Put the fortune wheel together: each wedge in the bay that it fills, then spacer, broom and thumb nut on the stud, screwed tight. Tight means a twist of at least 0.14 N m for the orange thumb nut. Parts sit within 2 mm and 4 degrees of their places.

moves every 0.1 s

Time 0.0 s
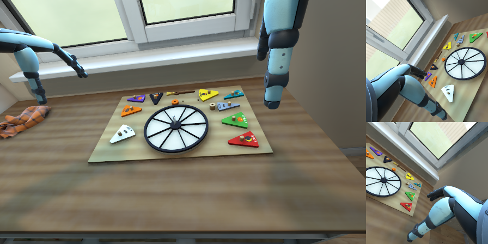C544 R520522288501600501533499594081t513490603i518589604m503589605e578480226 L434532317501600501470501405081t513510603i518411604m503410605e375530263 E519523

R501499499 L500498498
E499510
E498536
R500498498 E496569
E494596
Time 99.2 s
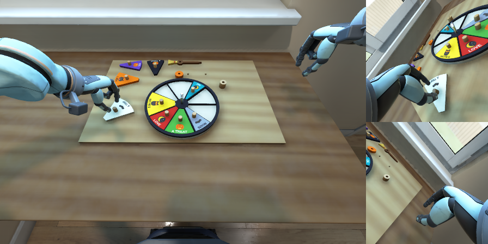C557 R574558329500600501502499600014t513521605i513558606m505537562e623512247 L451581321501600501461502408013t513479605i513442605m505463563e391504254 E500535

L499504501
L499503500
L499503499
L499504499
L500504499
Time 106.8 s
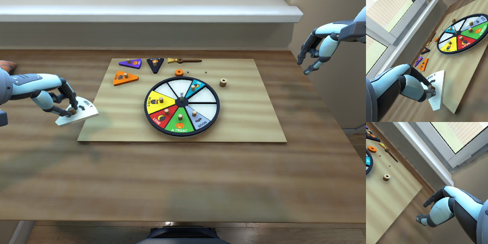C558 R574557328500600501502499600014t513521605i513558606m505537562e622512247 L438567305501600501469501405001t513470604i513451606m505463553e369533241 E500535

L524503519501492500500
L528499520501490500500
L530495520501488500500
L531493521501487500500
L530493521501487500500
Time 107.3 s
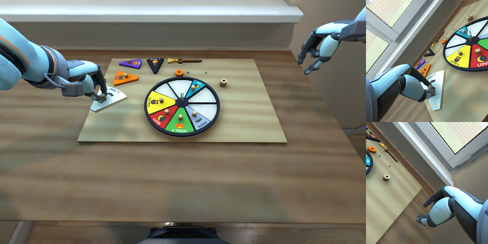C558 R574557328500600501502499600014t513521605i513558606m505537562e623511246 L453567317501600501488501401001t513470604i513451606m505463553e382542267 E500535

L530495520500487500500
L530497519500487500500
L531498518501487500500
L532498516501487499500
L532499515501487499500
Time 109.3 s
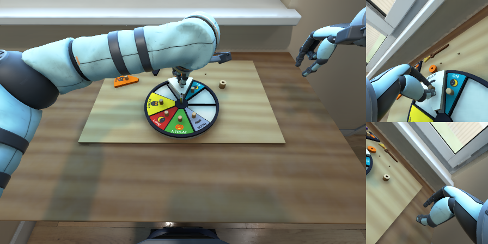C557 R572560328500600501501499600014t513521605i513558606m505537562e621514247 L497581339500600502542501409001t513470604i513451606m505463553e435541294 E500535

L499500498
L499499498500499500500
hold
Lt502492498i502509497m500499499
hold
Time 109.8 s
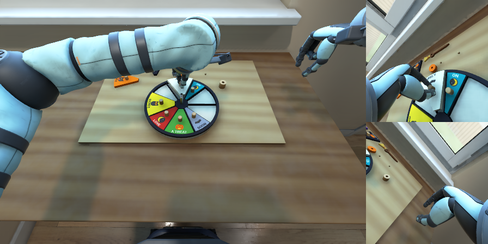C557 R572560328500600501501499600014t513521605i513558606m505537562e621514247 L497581339500600502543501410001t513470604i513451606m505463553e436541294 E500535

hold
L499499499
hold
L498498498500501500500
L497497497500503500500
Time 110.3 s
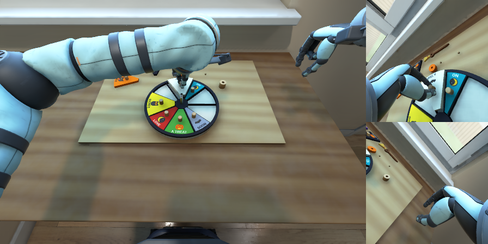C557 R572560328500600501501499600014t513521605i513558606m505537562e621514247 L497581339500600502542501409001t514470605i514451606m505462553e435542294 E500535

L497498498500503500500
hold
L499499498
L499500498e501507500
L499501498
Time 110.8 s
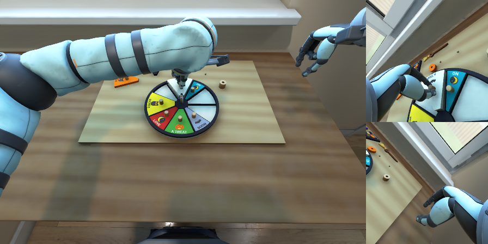C557 R572560328500600501501499600014t513521605i513558606m505537562e621514247 L496582338500600501540501408001t514470605i514451606m505462553e434543294 E500535

L499501498
L499501498
L499501498
hold
L499500499
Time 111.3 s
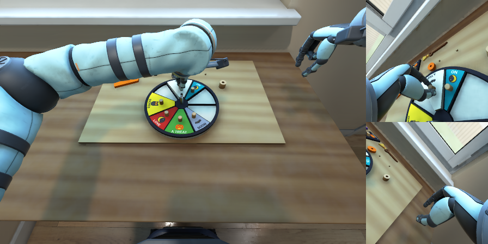C557 R572560328500600501501499600014t513521605i513558606m505537562e621514247 L496583338500600501540501408001t514470605i514451606m505462553e434544294 E500535

L499501499
L500501499
hold
L499500498
L499500498
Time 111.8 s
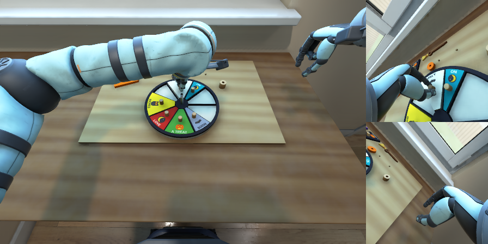C557 R572560328500600501501499600014t513521605i513558606m505537562e622514247 L496584338500600501540501408001t514470605i514451606m505462553e434545294 E500535

L499500499
L499500499
L499501499
hold
L499498499
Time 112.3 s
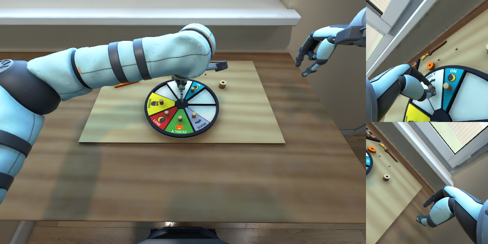C557 R572560328500600501501499600014t513521605i513558606m505537562e621514247 L496585338500600502540501408001t514470605i514451605m505462552e434545294 E500535

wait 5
Lt500495498i500506498
L500499499t500498500i500502500
Lt500501500i500499500
Lt500501500i500498500
Lt500502500i500498500
Lt500502500i500497500
Lt500507500i500493500m500500502
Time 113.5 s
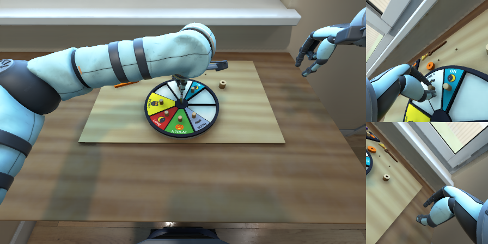C557 R572560328500600501501499600014t513521605i513558606m505537562e621514247 L496585338500600501540501408005t513473605i514449606m505462552e434545294 E500535

Lt500508500i499491500m500501504
Lt500508499i499492499m500503505
Lt500506499i499494499m500501506
Lt500502500m500500505
Lt500499500i500501500m500499504
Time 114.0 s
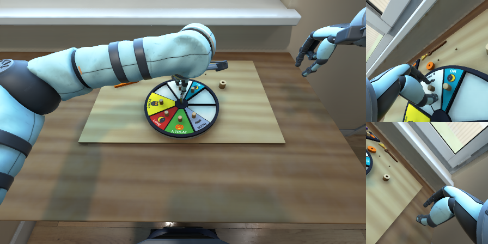C557 R572560328500600501501499600014t513521605i513558606m505537562e621514247 L496585338500600501540501408017t513481604i513439604m505464559e434545294 E500535

Li500503501m500500503
L499498498t500497500m500500502
hold
L499497499i500502500
L499492499
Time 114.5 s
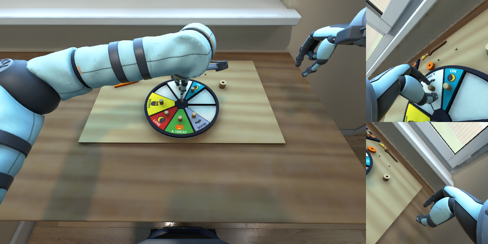C557 R572560328500600501501499600014t513521605i513558606m505537562e621514247 L496584338500600501540501408013t513479604i513442606m505464562e434545294 E500535

L498485500
L494479504
L490477510
L484481520500502499500
L478486529500503499500
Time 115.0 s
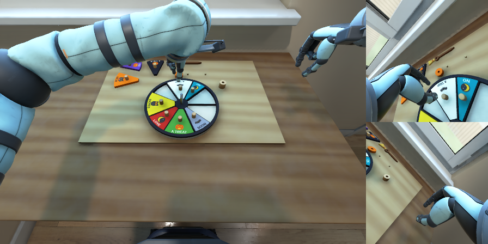C557 R572560328500600501501499600014t513521605i513558606m505537562e621514247 L492575343500600501539501408013t513478604i513442605m505464562e432541294 E500535

L474491534500503500500
L472495536501503500500
L471502537501503500500
L471507536501503500500
L475512529501503500500
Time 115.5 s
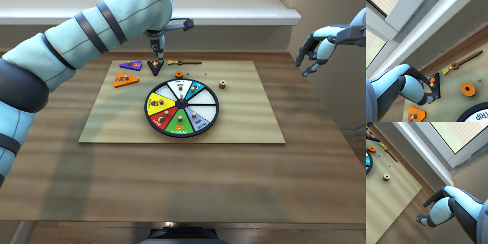C557 R572560328500600501501499600014t513521605i513558606m505537562e622514247 L478575364501600500534500406013t513478604i513442605m505464562e429544294 E500535

L481515521
L489518512
L495519504
L498515501
L499511500
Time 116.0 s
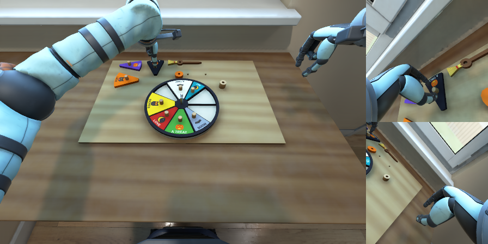C557 R572560328500600501501499600014t513521605i513558606m505537562e622514247 L472584370500600501532501405013t513478604i513442605m505464562e429549293 E500535

L500506498
L500502497
L499500498
L499500498
hold
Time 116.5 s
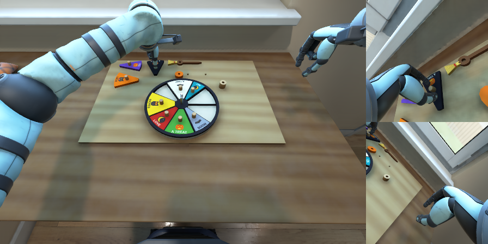C557 R572560328500600501501499600014t513521605i513558606m505537562e622514247 L472587370500600501532501405013t513478604i513442605m505464562e428551293 E500535

L500499499
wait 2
L499498498
hold
Lt500498500i500504500
Lt500496500i500505500
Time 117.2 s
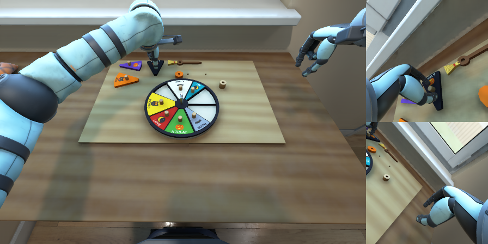C557 R572560328500600501501499600014t513521605i513558606m505537562e622514247 L473587370500600501532501405012t513478604i513443605m505464562e429551293 E500535

Li500505500
Lt499496500i500506500
Lt499496500i500506500
Lt500496500i501506500
Lt500496500i501506500
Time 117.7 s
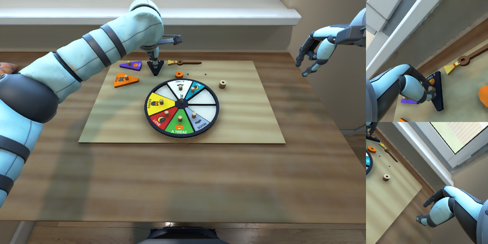C557 R572560328500600501501499600014t513521605i513558606m505537562e622514247 L473587370500600501532501405003t513473605i513451606m505463562e429551293 E500535

Lt500498500i500504499
Lt500494498i501507497m500500498
Lt501492497i502509496m500500497
hold
Lt501490497i501509497m500500497
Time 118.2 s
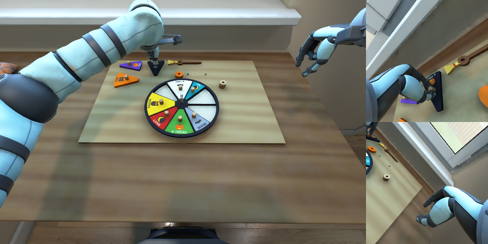C557 R572560328500600501501499600014t513521605i513558606m505537562e622514247 L473587370500600501532501405002t513472604i514453605m505463560e429551293 E500535

Lm500500497
hold
hold
Lm500500497
hold
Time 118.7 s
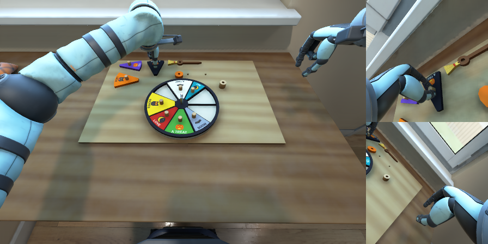C557 R572560328500600501501499600014t513521605i513558606m505537562e622514247 L473587370500600501532501405002t513472604i513452606m505463556e429551293 E500535

hold
L498498498m500500498
hold
hold
Lm500499499
L499495499
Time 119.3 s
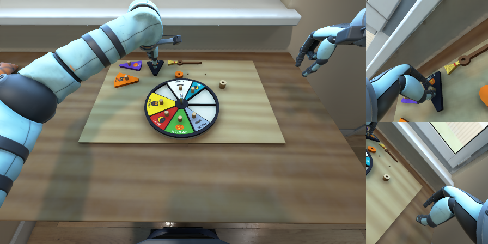C557 R572560328500600501501499600014t513521605i513558606m505537562e622514247 L472587370500600501532501405002t513472604i513452606m506463553e428551293 E500535

L499491499
L499486499501501500500
L500482498501502500500
L505480496500506500500
L511480494500510500500
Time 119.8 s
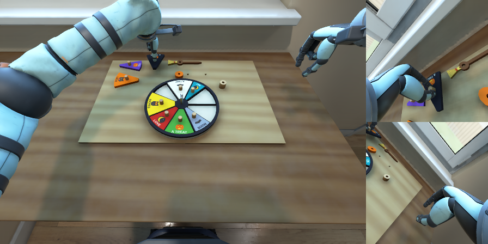C557 R572560328500600501501499600014t513521605i513558606m505537562e622514247 L474579370500600502526501403002t513472604i513452606m506462553e428548293 E500535

L519481490500514500500
L524484486500517499500
L524487485500518499500
L523490487500518500500
L521493488500519500500
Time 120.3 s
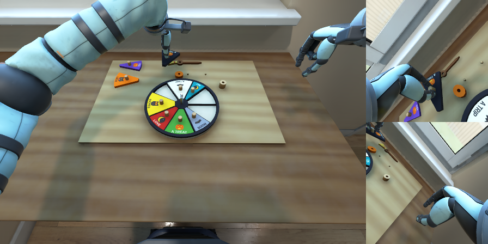C557 R572560328500600501501499600014t513521605i513558606m505537562e622514247 L487572364501600502494502400002t513472604i513452606m506462553e429546293 E500535

L520495488500519499500
L518496487500519499500
L516496487500519500500
L515496487500519500500
L514497487499518499500
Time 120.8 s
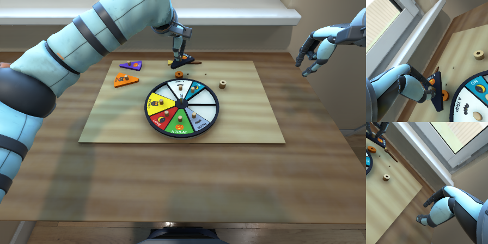C557 R572560328500600501501499600014t513521605i513558606m505537562e622514247 L497571357501600501458502409002t513472604i513452606m506462553e429548293 E500535

L512498487499518499500
L511498486500519500500
L510498486500519500500
L510498485500519499500
L511499484500519499500
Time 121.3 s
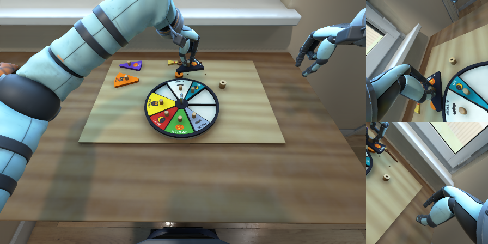C557 R572560328500600501501499600014t513521605i513558606m505537562e622514247 L504571350502600501429502430002t513472604i513452606m506462553e430551293 E500535

L511500483500518500500
L509499483500518500500
L507498483500519500500
L506499483499519500500
L506500482499519500500
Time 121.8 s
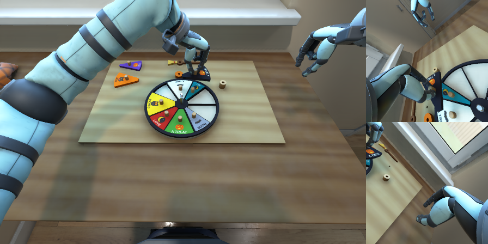C557 R572560328500600501501499600014t513521605i513558606m505537562e622514247 L509571341502600500409501459002t513472604i513452606m506462553e431553293 E500535

L506500481500519500500
L506499479500518500500
L505499477499518499500
L505500476499518499500
L504502476500516500500
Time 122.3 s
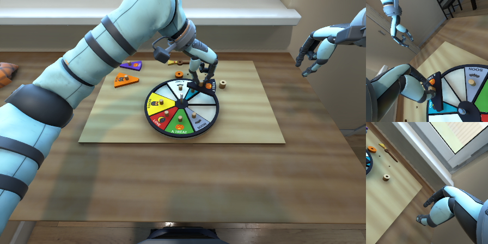C557 R572560328500600501501499600014t513521605i513558606m505537562e622514247 L513572329502600499400502493002t513472604i513452606m506462553e433556293 E500535

L502505477500514500500
L500508480499511500500
L499511484499508500500
L499511487500505500500
L499509490500503500500
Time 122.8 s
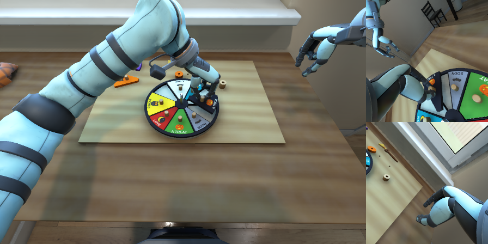C557 R572560328500600501501499600014t513521605i513558606m505537562e621514247 L514578320502600499400502509002t513472604i513452606m506462553e432561292 E500535

L499507492500502500500
L500505494500502500500
L500503496
L499502498
hold
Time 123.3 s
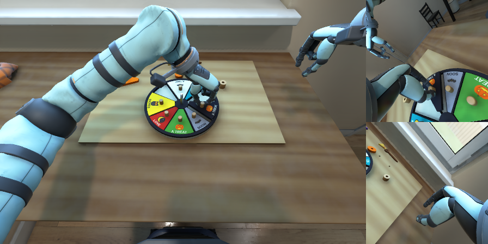C557 R572560328500600501501499600014t513521605i513558606m505537562e621514247 L514581319502600499401502512002t513472604i513452606m506462553e431564291 E500535

L498500499
hold
L499499499
hold
L499499499
Lt502491498
hold
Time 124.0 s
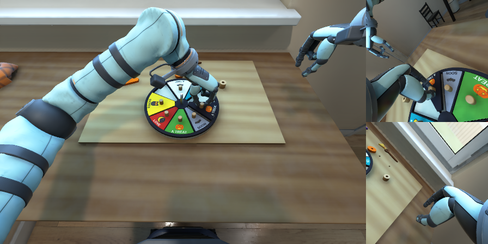C557 R572560328500600501501499600014t513521605i513558606m505537562e621514247 L513582319502600499401502512002t513472604i513452606m506462553e431564291 E500535

hold
hold
L498498498
L498499498
hold
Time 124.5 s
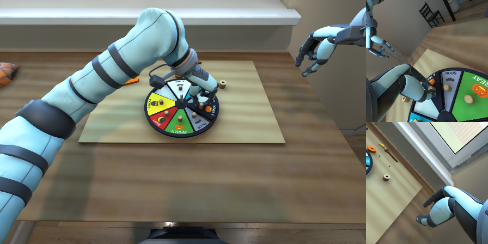C557 R572560328500600501501499600014t513521605i513558606m505537562e621514247 L513582318502600499401502511002t513472605i513452606m506462553e430564291 E500535

L499500499
L500500499
L500500499
L499500499
L499500499
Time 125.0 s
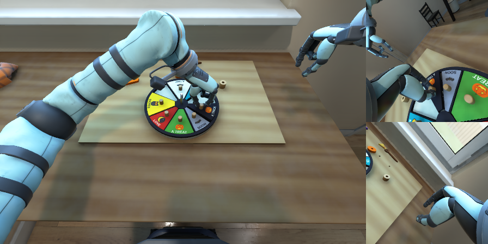C557 R572560328500600501501499600014t513521605i513558606m505537562e621514247 L513583319502600499401502512002t513472605i513452606m506462553e431565291 E500535

hold
L500500500
hold
L499500499
L499501499
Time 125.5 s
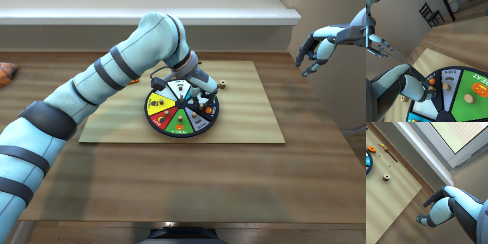C557 R572560328500600501501499600014t513521605i513558606m505537562e622514247 L513583319502600499401502512002t513472605i513453606m506462553e431565291 E500535

L499501499
L499500498
L499500498
L499499499
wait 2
Lt501493498i501507498
Lt500498499i500502499
Lt500501500i500499500
Lt500501500i500499500
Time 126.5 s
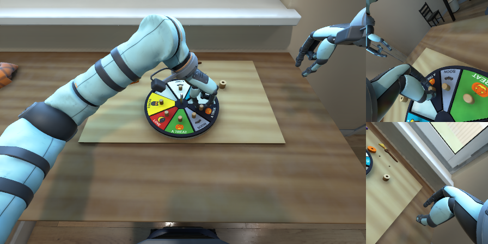C557 R572560328500600501501499600014t513521605i513558606m505537562e621514247 L513584319502600499401502512005t513474605i513451606m506462553e431566291 E500535

Lt500502500i500498500
Lt500502500i499498500
Lt500506500i499493500m500500501
Lt500506500i499491500m500499503
Lt500504500m500500504
Lm500501507
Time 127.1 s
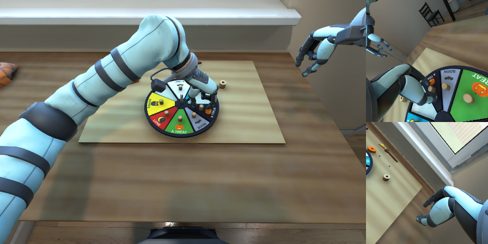C557 R572560328500600501501499600014t513521605i513558606m505537562e621514247 L513584319502600499401502511015t513480605i512442606m506462556e431566291 E500535

hold
Lm500500503
Lm500500502
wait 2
L499492499t500499500i500502500m500500501
L499485499
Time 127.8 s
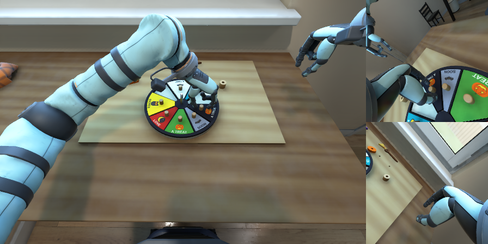C557 R572560328500600501501499600014t513521605i513558606m505537562e621514247 L513583319502600499401502512015t513480605i512441606m506463561e431565291 E500535

L498478499
L496474502500499500500
L485477511500497500500
L473483521500493500500
L467488527500491500500
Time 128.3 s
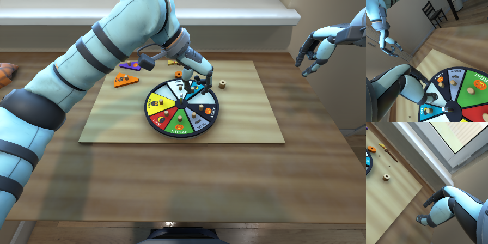C557 R572560328500600501501499600014t513521605i513558606m505537562e621514247 L507572324502600499400502506014t513479605i512443606m506463562e427557292 E500535

L466492528500490500500
L467494528500488500500
L467494527501487500500
L466495527501487501500
L466497528500486501500
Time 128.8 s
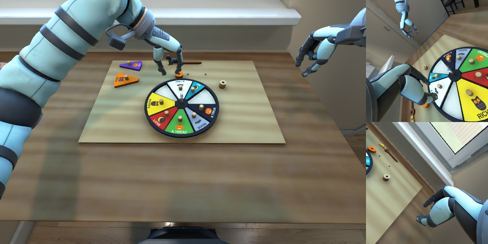C557 R572560328500600501501499600014t513521605i513558606m505537562e622514247 L489570340502600499401502484014t513479605i512443606m506463562e418554290 E500535

L466499527500486500500
L466500525501487500500
L466503524501487500500
L466506525501487500500
L467508525501488501500
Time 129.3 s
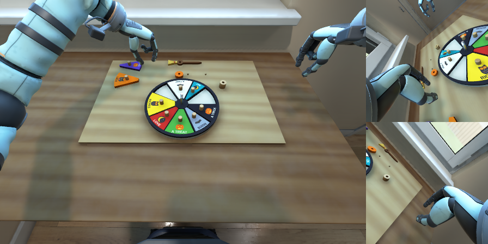C557 R572560328500600501501499600014t513521605i513558606m505537562e622514247 L470571355503600499409502459014t513479605i512443606m506463562e413553288 E500535

L468509524500489501500
L467511526500491500500
L467512527501492500500
L471512525501494501500
L476511520501496501500
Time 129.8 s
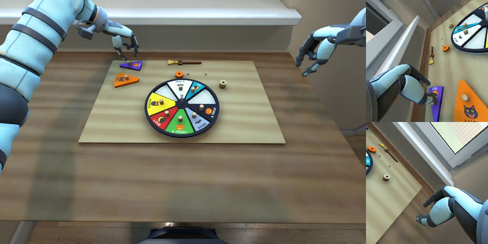C557 R572560328500600501501499600014t513521605i513558606m505537562e622514247 L453578370503600499417502445014t513479605i512443606m506463562e416551290 E500535

L484513512
L491514505
L497513501
L500510499
L501506498
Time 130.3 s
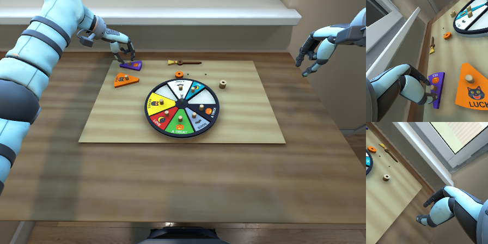C557 R572560328500600501501499600014t513521605i513558606m505537562e622514247 L448586374502600500417501444014t513479605i512443606m506463562e420552291 E500535

L501503497
L500501497
L500500498
hold
L500499498
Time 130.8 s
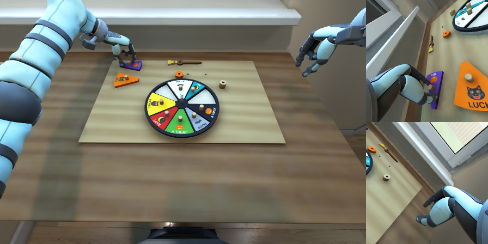C557 R572560328500600501501499600014t513521605i513558606m505537562e622514247 L448587374502600500417501444014t513479605i512443606m506463562e420553291 E500535

hold
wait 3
L500498497
L501498496
hold
hold
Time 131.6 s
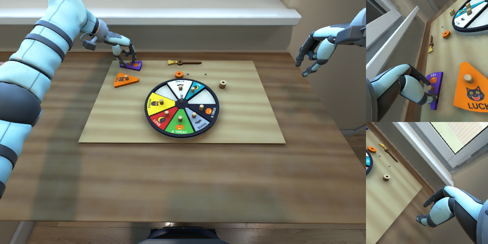C557 R572560328500600501501499600014t513521605i513558606m505537562e622514247 L448587374502600500417501444014t513479605i512443606m506463562e420553291 E500535

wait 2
L500498497t500497500i501505500
Lt500494500i501507500
Li501507500
Lt500494500i501507500
Lt500495500i501507500
